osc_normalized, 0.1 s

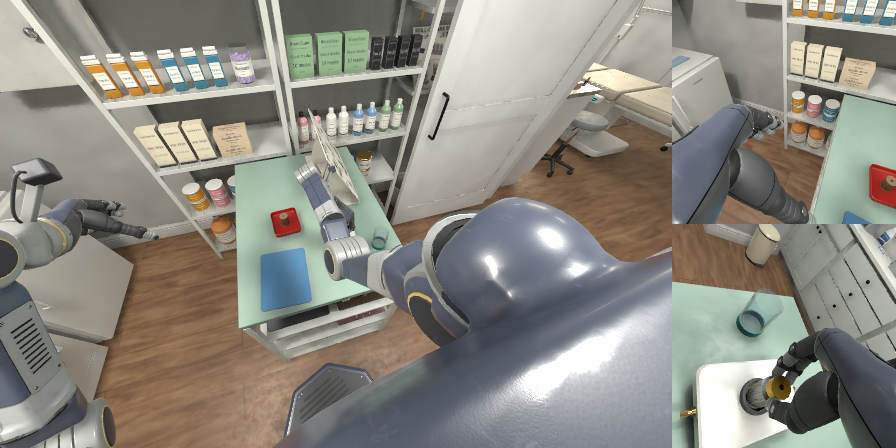R 484 -361 108, 0 0 -100, -90 -45 0, 21, tips 16 27 124, 24 64 126, 6 63 125, -10 43 56, -22 42 51. L 560 113 411, 24 -54 -81, -93 -35 -4, 96, tips 15 12 123, 21 -106 124, 4 -106 125, -13 -107 122, -28 -104 102. Base. Head -36 52. Camera 96 -45 760, 50 -37 -79, -59 -81 0

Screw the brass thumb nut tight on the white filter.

[-0.002, -0.003, 0.003, 0.002, 0.001, 0.202, 0.48, 0.000, -0.009, 0.000, 0.000, 0.010, 0.000, 0.000, 0.009, 0.000, 0.000, 0.000, 0.000, 0.000, 0.000, 0.000, 0.000, 0.000, 0.000, 0.000, 0.000, 0.000, -1.00, 0.000, 0.000, 0.000, 0.000, 0.000, 0.000, 0.000, 0.000, 0.000, 0.000, 0.000, 0.000, 0.000, 0.000, 0.000, 0.000, 0.000, 0.000, 0.000, 0.000]
